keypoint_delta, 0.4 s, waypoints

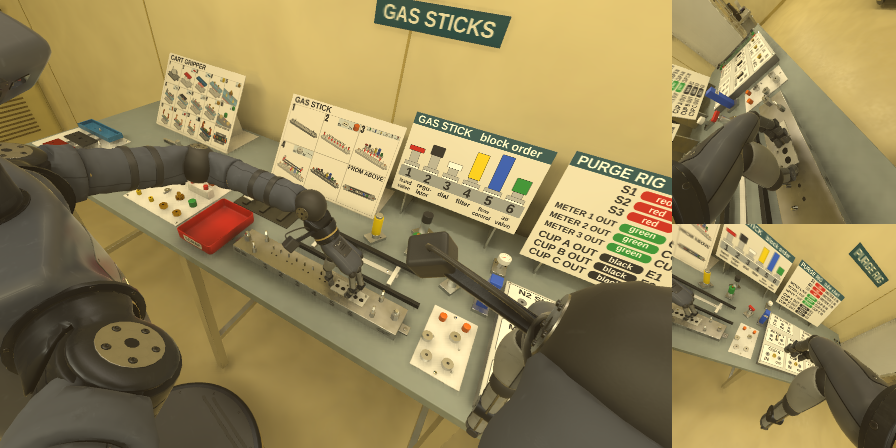R 192 313 139, 0 100 0, 71 0 70, 96, tips 15 -12 123, 21 106 124, 4 106 125, -13 107 122, -28 104 102. L 61 639 491, 0 100 0, -86 0 51, 33, tips 15 -22 124, 24 -70 125, 6 -70 125, -10 -42 56, -22 -42 51. Base. Camera 1520, 5 66 75, 100 -8 0

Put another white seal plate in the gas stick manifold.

R500500499 L500500500496500502504500498t500502500i501498500m500498500r500501500l501500500 B500500500
